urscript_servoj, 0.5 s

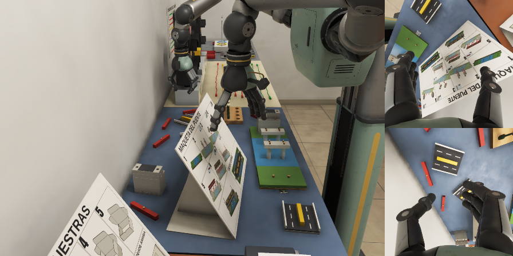R joints 118 40 -129 100 -67 17 -14, 550 -276 194, 0 0 -100, -94 34 0, 54, tips 0 -37 145, 23 35 147, 0 35 146, -23 36 146. L joints 140 60 -125 131 -82 23 5, 401 304 293, -1 0 -100, 87 50 -1, 126, tips 0 76 145, 23 -74 147, 0 -74 147, -23 -74 147. Torso joints 720. Base. Camera 528 1081 636, -1 -90 -43, -100 2 -3
servoj([2.0583, 0.7034, -2.2471, 1.7385, -1.1676, 0.3033, -0.2466]) # right
rq_move(147) # right
set_thumb([0.000, -0.037, 0.145]) # right
set_index([0.023, 0.035, 0.147]) # right
set_middle([0.000, 0.035, 0.146]) # right
set_ring([-0.023, 0.036, 0.146]) # right
servoj([2.4385, 1.0551, -2.1841, 2.2889, -1.4369, 0.4080, 0.0883]) # left
rq_move(0) # left
set_thumb([0.000, 0.076, 0.145]) # left
set_index([0.023, -0.074, 0.147]) # left
set_middle([0.000, -0.074, 0.147]) # left
set_ring([-0.023, -0.074, 0.147]) # left
set_torso([0.720])
set_base([0.000, 0.000, 0.0000])

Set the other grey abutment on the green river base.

rq_move(145) # right
set_index([0.023, 0.035, 0.146]) # right
set_ring([-0.023, 0.035, 0.146]) # right
servoj([2.4382, 1.0550, -2.1841, 2.2880, -1.4364, 0.4078, 0.0881]) # left
set_base([0.020, 0.000, -0.0004])
